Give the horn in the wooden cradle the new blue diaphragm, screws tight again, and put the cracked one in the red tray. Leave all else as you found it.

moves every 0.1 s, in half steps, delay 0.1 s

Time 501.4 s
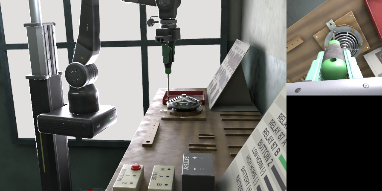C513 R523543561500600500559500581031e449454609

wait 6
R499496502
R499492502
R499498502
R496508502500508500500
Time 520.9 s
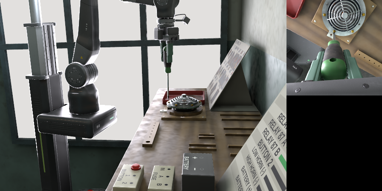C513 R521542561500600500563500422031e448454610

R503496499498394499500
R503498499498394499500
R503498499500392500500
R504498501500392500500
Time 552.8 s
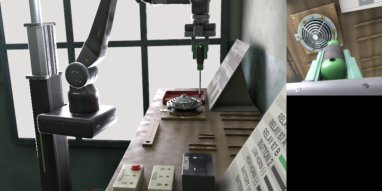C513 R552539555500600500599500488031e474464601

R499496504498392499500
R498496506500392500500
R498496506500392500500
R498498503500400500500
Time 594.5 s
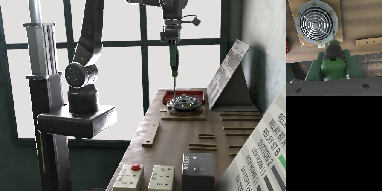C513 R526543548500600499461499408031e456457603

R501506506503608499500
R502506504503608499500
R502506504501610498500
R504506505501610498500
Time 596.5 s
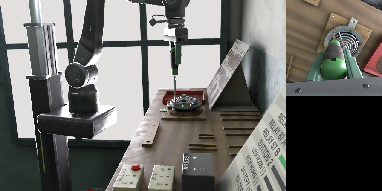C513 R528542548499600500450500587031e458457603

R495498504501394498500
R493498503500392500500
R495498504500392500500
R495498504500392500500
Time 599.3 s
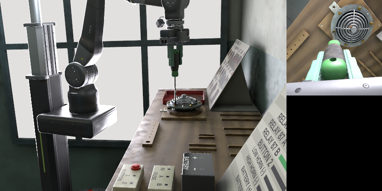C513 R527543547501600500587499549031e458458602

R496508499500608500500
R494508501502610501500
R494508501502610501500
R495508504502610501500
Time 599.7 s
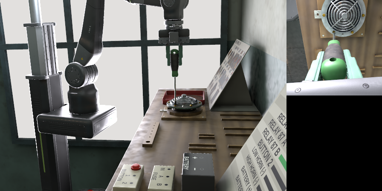C513 R527543547501600500595499469031e457457602

R495508504502602501500
R497508505502564501500
R498508503502524501500
hold
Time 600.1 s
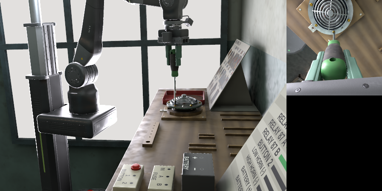C513 R526543547501600499570499428031e457457602

hold
R497510505502546501500
R495510507502592501500
R495510507502608501500
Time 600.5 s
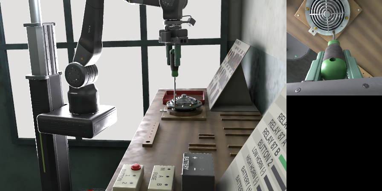C513 R526543548501600499542499409031e457457603

R497510508502610501500
R498510506503610499500
R500510507503610499500
R501510506503610499500
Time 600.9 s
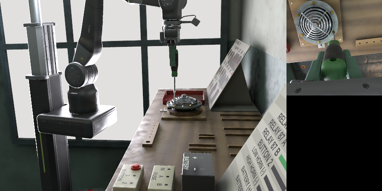C513 R526543548501600499461499408031e456457603

R503508507503610499500
R504508505503610499500
R504508505503610499500
R503508502503610499500
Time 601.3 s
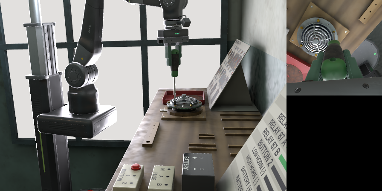C513 R527543549500600499406499467031e457457603

R503508502501610498500
R504508501501610498500
R504508501501610498500
R503508499501610498500
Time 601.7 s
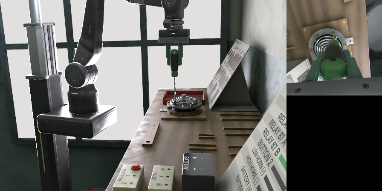C513 R528543549499600499412500547031e458457603

R501508498501610498500
R501508498501610498500
R502508497501610498500
R501508496500610500500
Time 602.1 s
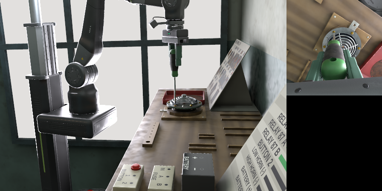C513 R528543548500600500475500597031e458458602

R499508497500602500500
R498508499500564500500
hold
R497508501500506500500
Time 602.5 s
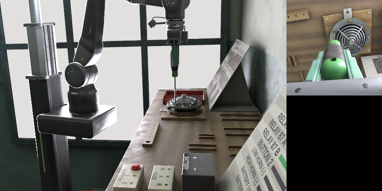C513 R528543548500600500523500597031e458458602

hold
hold
R500498500
R500490500500492500500
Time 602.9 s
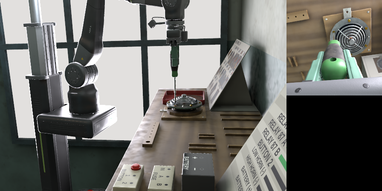C513 R528543548500600500524500597031e458458602

R501488503500452500500
R498490506500412500500
R497492505500394500500
R497494505500388500500
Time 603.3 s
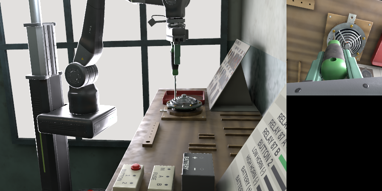C513 R528542548500600500467500595031e458457603

R497496505500388500500
R494496505500390500500
R492496504500390500500
R493496503500388500500
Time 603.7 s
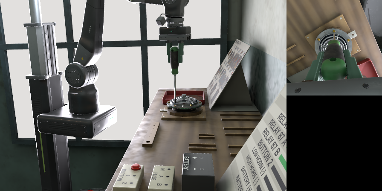C513 R528541549500600500407500537031e457457603

R494494501500388500500
R494494501500388500500
R496496499500388500500
R497498498500388500500
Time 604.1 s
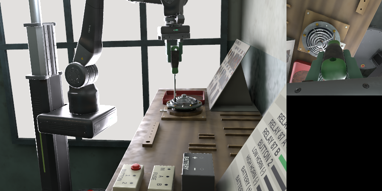C513 R527540549500600500411500454031e456457603

R498496496500390500500
R498496496500390500500
R500496500500388500500
R502496501498396499500
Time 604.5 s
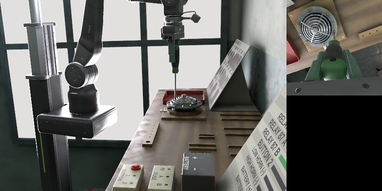C513 R527540548500600500477500403031e456457603

R502496501498436499500
R499498502500478500500
hold
R497498501
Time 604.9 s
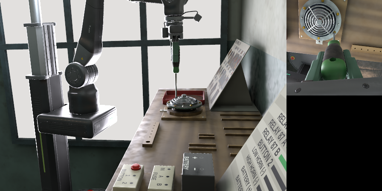C513 R527540548500600500506500400031e457457603

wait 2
R497506501500502500500
R496516499500506500500
R496516499
R497512501
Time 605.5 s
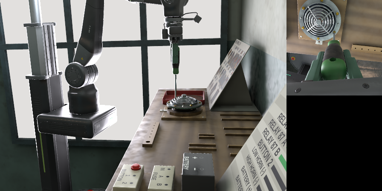C513 R527542548500600500503500400031e457457603

R499508502
R499506502
hold
hold
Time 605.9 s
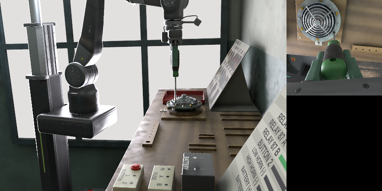C513 R527543548500600500503500400031e457457602

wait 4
R496500502
R493500503
R492500502
R492500502
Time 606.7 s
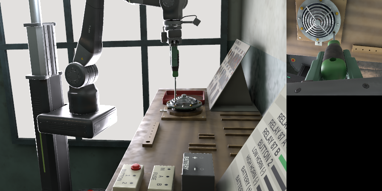C513 R526543548501600500503500400031e456457603

R492500502
R496500502499494502500
R499498502499488502500
R502498501
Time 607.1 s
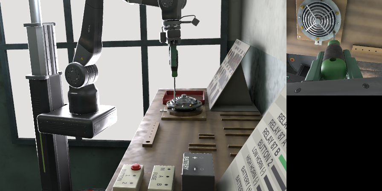C513 R526543548501600500507499400031e456457603

R502500501501498503500
R503500502
R502498501500502500500
R499498502500512500500
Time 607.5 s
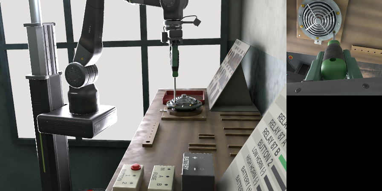C513 R527544548500600500508500400031e457457603

R496498502499520497500
R494498501499514497500
R494498501500506500500
R494500501
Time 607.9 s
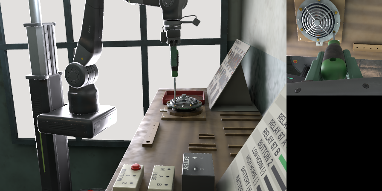C513 R526544548501600500497500400031e456457603

hold
R497500501501494503500
R502502501501488503500
hold
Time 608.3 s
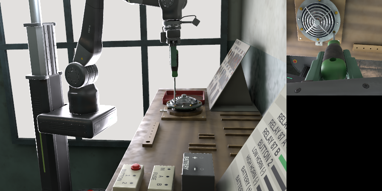C513 R526544548501600500502500400031e457457603

hold
hold
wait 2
R502500501
R503502502500506500500
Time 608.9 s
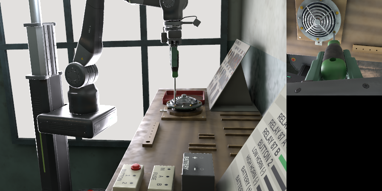C513 R526544548500600500502500400031e457457602

R503502502500544500500
R503502502499586497500
R504502501499604497500
R503502499499606497500
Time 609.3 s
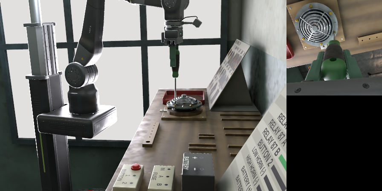C513 R527544548499600500451499413031e458458602

R501502498499606497500
R500502500497608498500
R500504500497608498500
R500504500498606499500
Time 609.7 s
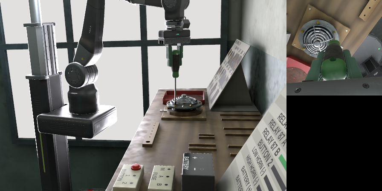C513 R527544548499600500403500476031e458458602

R498502499498606499500
R498502499497608501500
R498504499497608501500
R497504498499608502500
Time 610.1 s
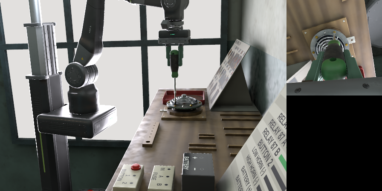C513 R528544548500600500416500554031e458457602

R497506498499608502500
R496506499499608502500
R497506501499608502500
R496508502501602503500
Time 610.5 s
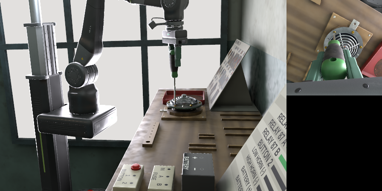C513 R528544548501600500481500598031e458457602

R496508502502564501500
R496508502502524501500
R496508502
hold
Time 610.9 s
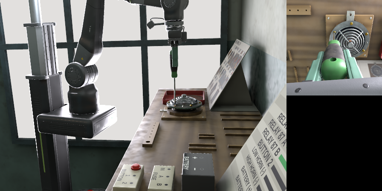C513 R528544548501600499507501600031e458457603

R496506502502502501500
R499504502502490501500
R500500500502480501500
R500498500
R499496502502500501500
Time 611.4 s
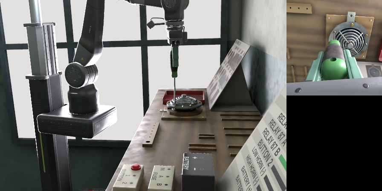C513 R528544548500600500499500600031e458458602

R499492502500500500500
R497490501500494500500
hold
R497496501500498500500
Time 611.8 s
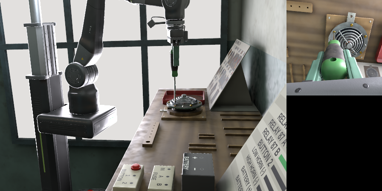C513 R528543548500600500497500600031e458458602

R499498502
hold
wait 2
R499484502500454500500
R501470503500408500500
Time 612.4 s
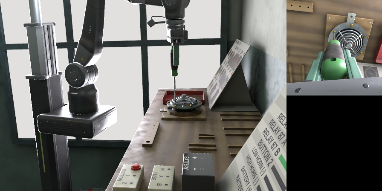C513 R528542548500600501491499600031e458457602

R503468507498396499500
R506474509500394500500
R509478511500394500500
R510480514500394500500
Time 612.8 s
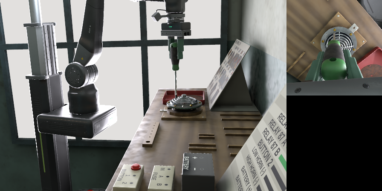C513 R529536549500600500422500563031e457457603

R510478517500394500500
R511480520500394500500
R512482521500394500500
R512484521500392500500
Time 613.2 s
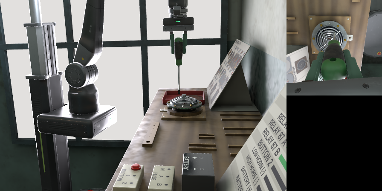C513 R532532553500600500401500486031e457457605

R514486522500392500500
R516488523500394500500
R516490523500394500500
R516492523500394500500
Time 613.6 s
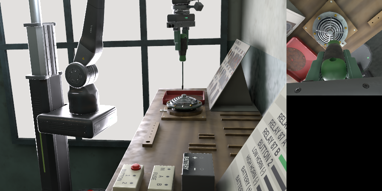C513 R536530558500600500443500418031e458457606

R517496521500394500500
R517498521500394500500
R516500523500394500500
R516502523500392500500
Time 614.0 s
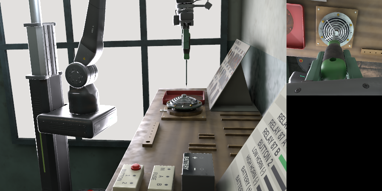C513 R540529562500600500521500402031e460458607

R515506520500392500500
R514508519501394498500
R514508519499394497500
R512510518498394499500
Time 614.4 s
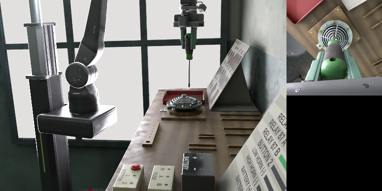C513 R544531567500600500586500449031e462458608

R510514517500394500500
R510516517500394500500
R507518515500394500500
R504518512500392500500
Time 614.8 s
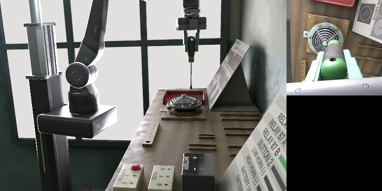C513 R546534570500600500596500528031e464459609

R499518509501392498500
R495516504501402498500
R494508501498440499500
R497502501498480499500
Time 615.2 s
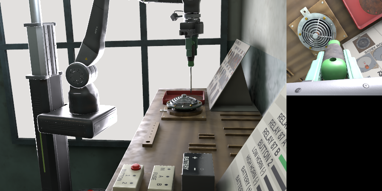C513 R546539571500600500551500586031e464459609

R499498502500496500500
R497498501
hold
hold
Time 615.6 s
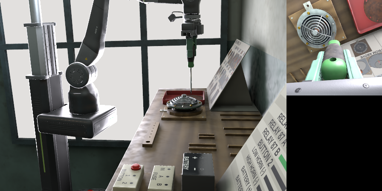C513 R546539571500600500547500588031e464459609

hold
R505508496
R510520492
R506522495
R499516497500508500500
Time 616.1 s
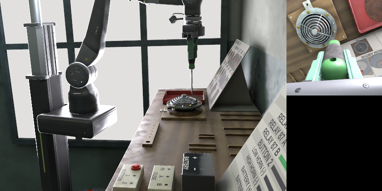C513 R548542570500600500547500588031e467460608

R496506499500546500500
R494506498500586500500
R494506498500604500500
R494506498500608500500
